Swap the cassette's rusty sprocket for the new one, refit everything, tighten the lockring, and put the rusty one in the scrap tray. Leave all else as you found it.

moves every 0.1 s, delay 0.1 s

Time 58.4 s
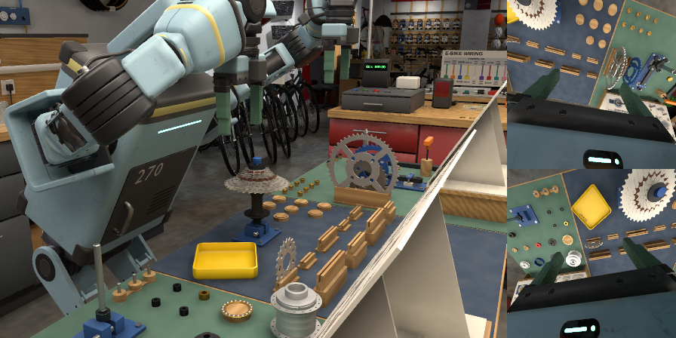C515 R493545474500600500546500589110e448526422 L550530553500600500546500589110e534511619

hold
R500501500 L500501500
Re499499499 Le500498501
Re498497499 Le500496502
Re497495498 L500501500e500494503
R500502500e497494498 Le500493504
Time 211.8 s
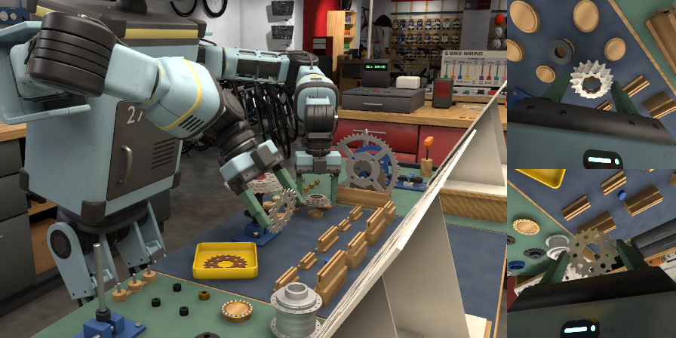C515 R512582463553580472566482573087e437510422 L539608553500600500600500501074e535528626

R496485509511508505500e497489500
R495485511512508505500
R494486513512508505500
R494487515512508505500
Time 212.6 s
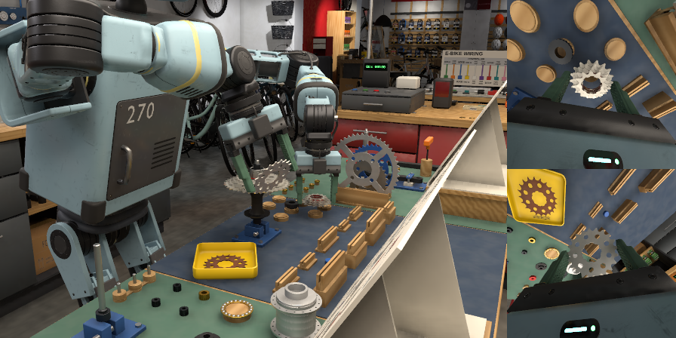C515 R507568476534594496586471542087e436504423 L539608553500600500600500501074e535528626

R495488524513509505500
R496491525514509505500
R496495524514508505500
R495497524513508505500e504502502
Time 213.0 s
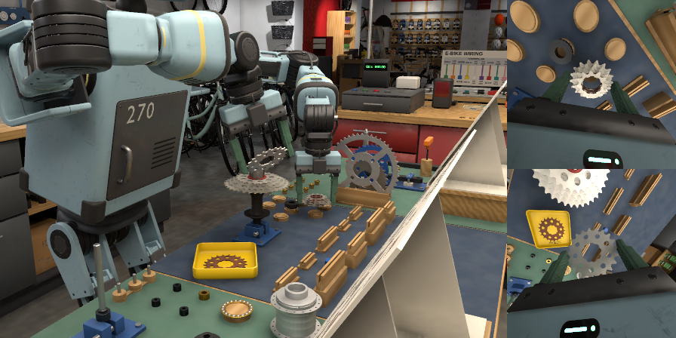C515 R505564485528596509592471525087e438504424 L539608553500600500600500501074e535528626

R495498524513509505500
R495498524513509505500
R496499524513508505500
R496499524512508504500
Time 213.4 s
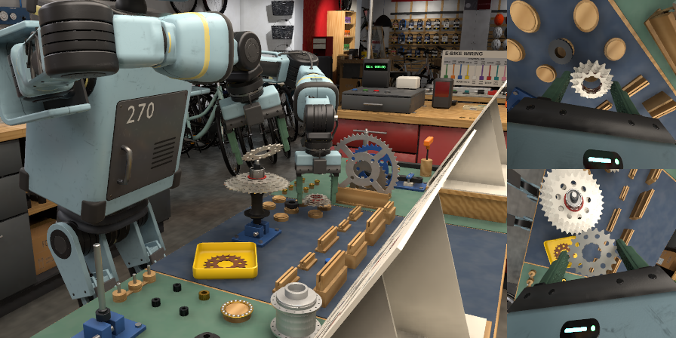C515 R503563496523594525597475507087e439506425 L539608553500600500600500501074e535528626

R497499523512508504500
R498499522511507504500
R498500521511507504500
R498501519510507504500
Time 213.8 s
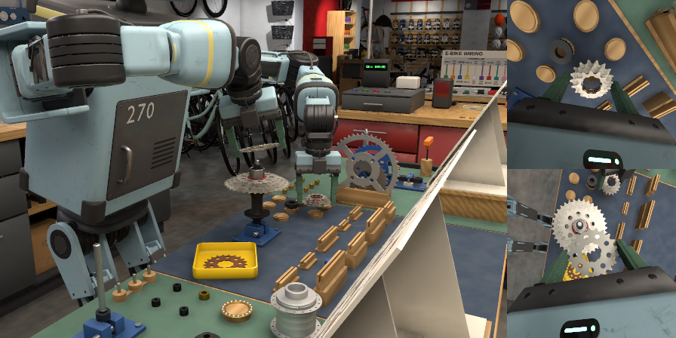C515 R502562506520590539598481492087e442510425 L539608553500600500600500501074e535528626

R498501516510506504500
R499501514509506503500e501505500
R499502512508505503500
R499504510508505503500
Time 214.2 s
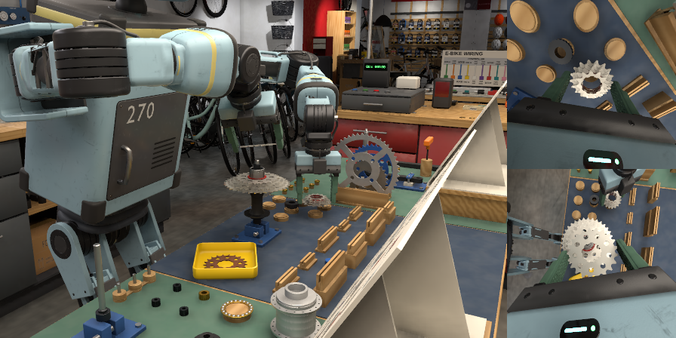C515 R501563514520584551597490478087e443514426 L539608553500600500600500501074e535528626

R499506508507505503500
R499507507506504502500
R500508506505503502500
R501508505505503501500
